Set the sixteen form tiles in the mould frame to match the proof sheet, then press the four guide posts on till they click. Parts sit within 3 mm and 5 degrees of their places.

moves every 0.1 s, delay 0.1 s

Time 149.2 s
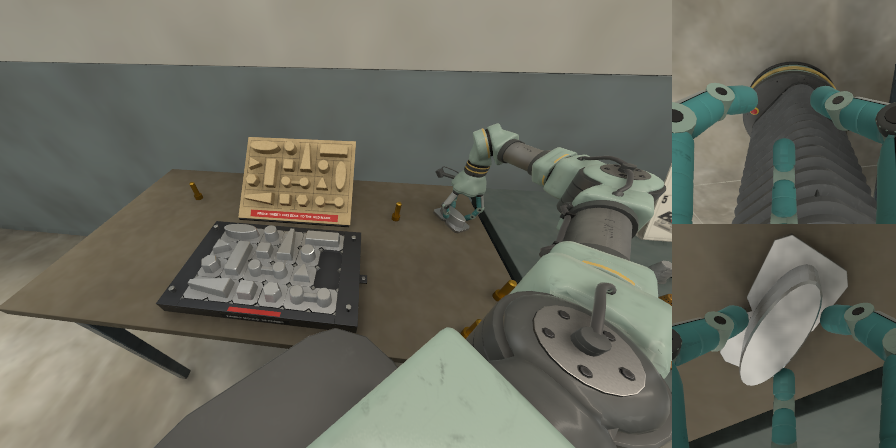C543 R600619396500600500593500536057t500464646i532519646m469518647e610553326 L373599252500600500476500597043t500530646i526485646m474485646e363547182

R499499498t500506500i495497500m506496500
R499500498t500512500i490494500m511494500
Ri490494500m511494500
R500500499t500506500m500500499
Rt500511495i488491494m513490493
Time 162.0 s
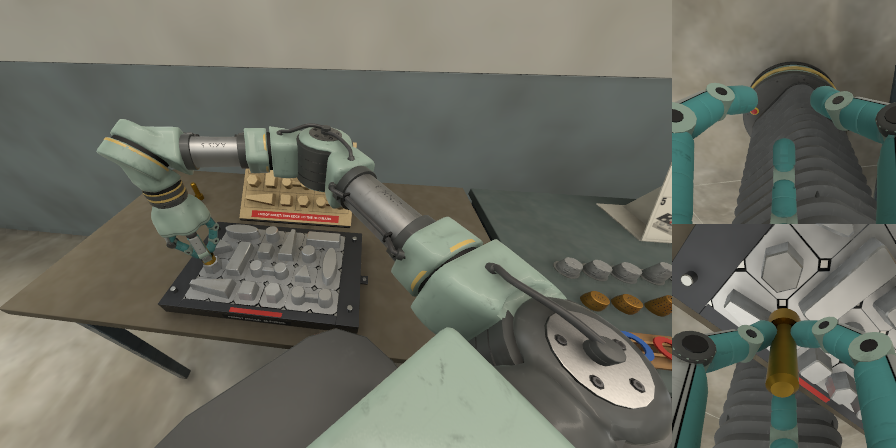C543 R423596332501600500599499514011t500486646i512507645m489506645e495544343 L374600252500600500476500597043t500530646i526485646m474485646e364547182

R450514473
R466520481
R480521489
R493516497
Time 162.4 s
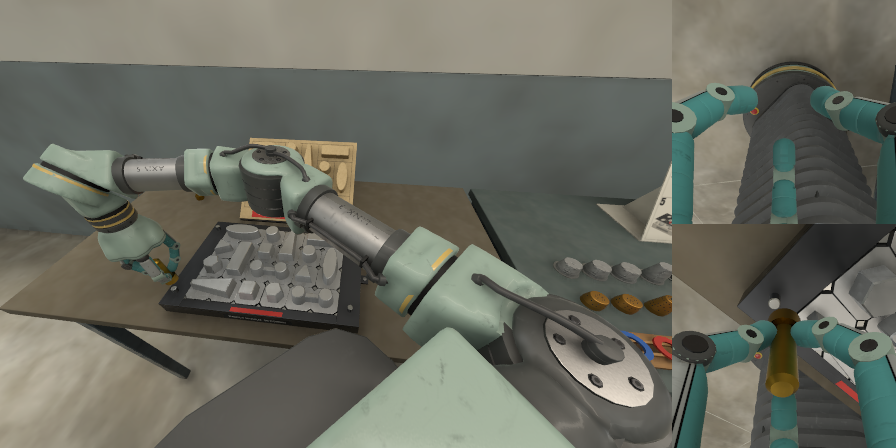C543 R406602324501600500599499514011t500486646i512507645m489506645e477546328 L374600252500600500476500597043t500530646i526485646m474485646e364547183

R499509500
R502503500
hold
hold
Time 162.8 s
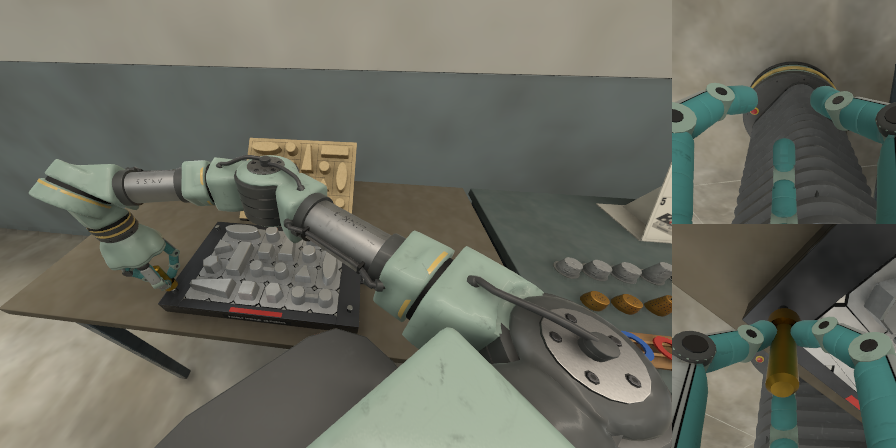C543 R404606323500600500599500514011t500486646i512507645m489506645e475549326 L374600252500600500476500597043t500530646i526485646m474485646e364547182

hold
hold
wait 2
R503498500
hold
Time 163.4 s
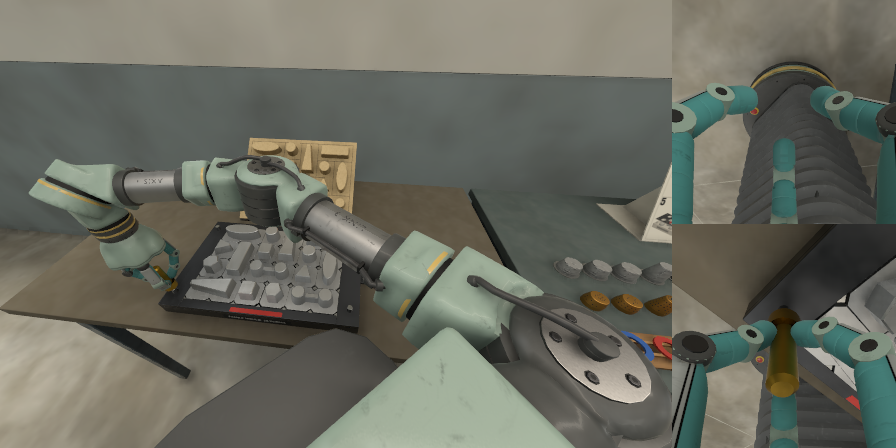C543 R404606323500600500599500514011t500486646i512507645m489506645e475549326 L374600252500600500476500597043t500530646i526485646m474485646e364547182

R503498500
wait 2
R502500500
R501501500
R501503500
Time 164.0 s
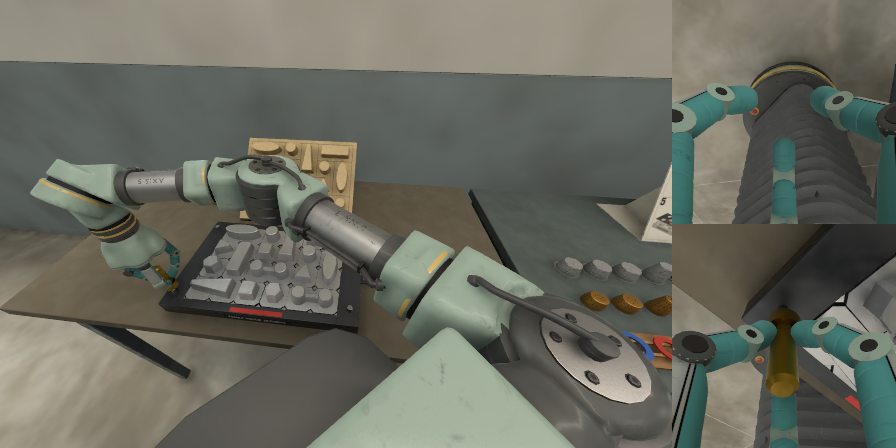C543 R405606323500600500599500515011t500486646i512507645m489506645e475549327 L374600252500600500476500597043t500530646i526485646m474485646e364547182

R501503500i482487487
R501504500
R502503500499500501500
R502502499
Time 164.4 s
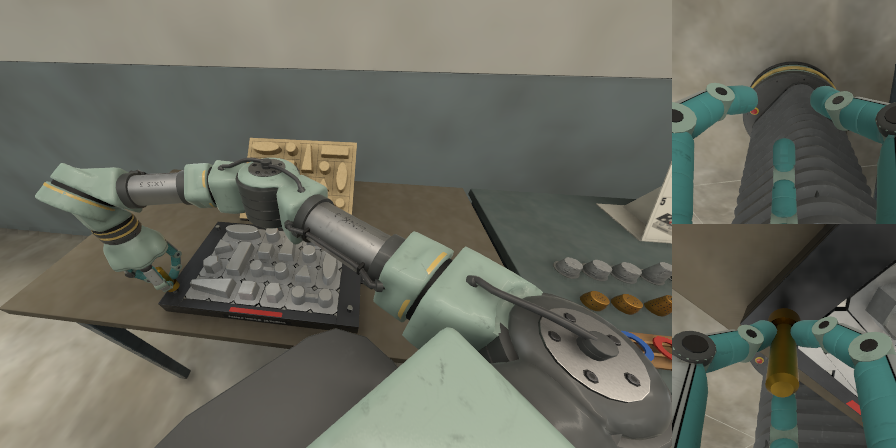C543 R404608324500600500599500514011t500486646i512507645m489506645e475550326 L374600252500600500476500597043t500530646i526485646m474485646e364547182

hold
Rt500517490m519488486
hold
hold
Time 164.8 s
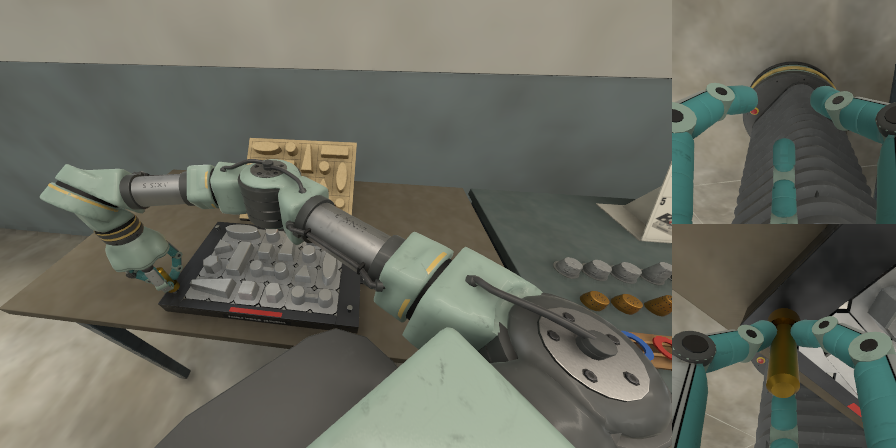C543 R404609324499600499599501514011t500486645i513507645m489506645e475551327 L374600252500600500476500597043t500530646i526485646m474485646e364547182

R502504499499500499500t500518490i480486486m520487485
R501508499t500519489i479485485m521487484
R502512499i478485484m522487484
R501515500
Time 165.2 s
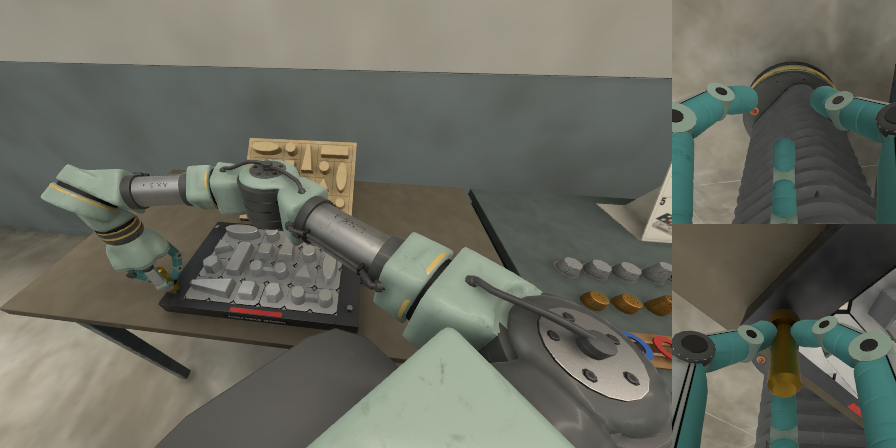C543 R404609324500600498599500514011t500486645i513507645m490506644e475551326 L374600252500600500476500597043t500530646i526485646m474485646e364547182

R502508500e496511497
R502508501500500500500
Rt500520488i478484483m522486483
R501506501i477484483m523486483
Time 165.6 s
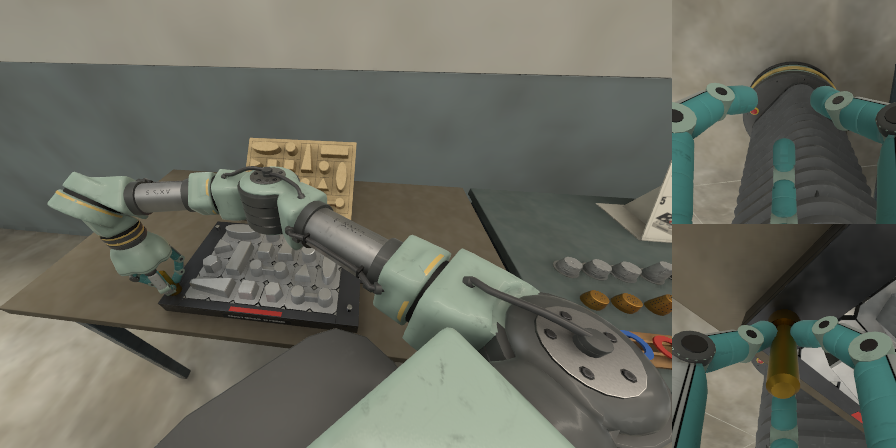C543 R404612324500600498599500515011t500486645i512507645m490506644e474554327 L374600252500600500476500597043t500530646i526485646m474485646e364547183

R501501501t500521487i477484482m524485481
R501495501t500522487i476483481m525484480
R501492501i475483481m526484480
R502491501m526484479
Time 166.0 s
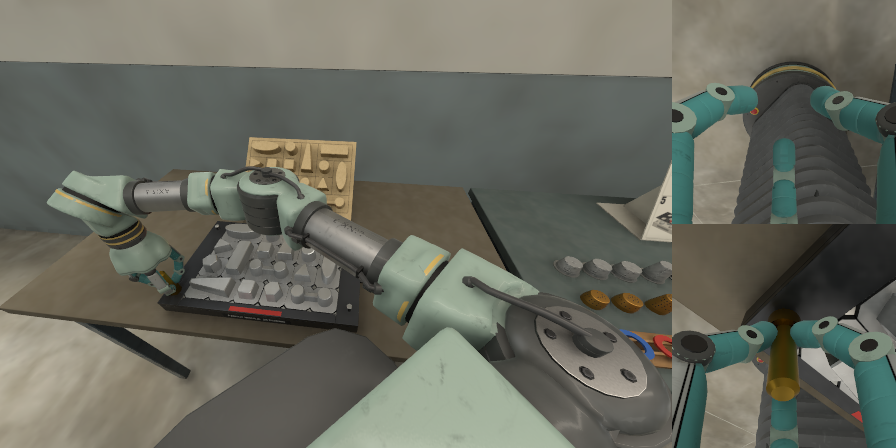C543 R404611324501600498599500514011t500486645i512507645m489506644e474554326 L374600252500600500476500597043t500530646i526485646m474485646e364547183

R502491501
Ri476483481m526484479
Rt500521487i477484482m525485480
hold
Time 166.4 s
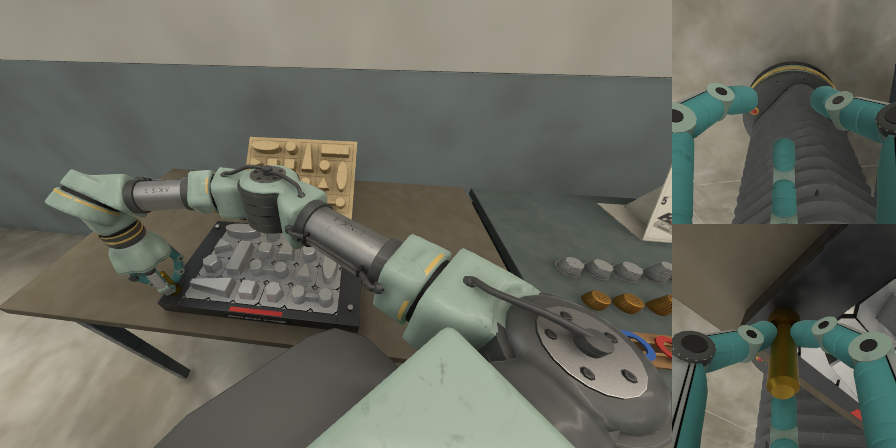C543 R405611323501600498599499515011t500486645i512507645m489506645e475553326 L374600252500600500476500597043t500530646i526485646m474485646e364547182

Rt500520488i478484483m524485481
Rt500516491i483488488m518488487
R501493501t500505498i494496497m507496497
Rt500499500i501500500m499500500
R501491501t500498500i502501500m499501500
R501488501t500497499i503501499m498501499
R502480500 L503499502500501500500
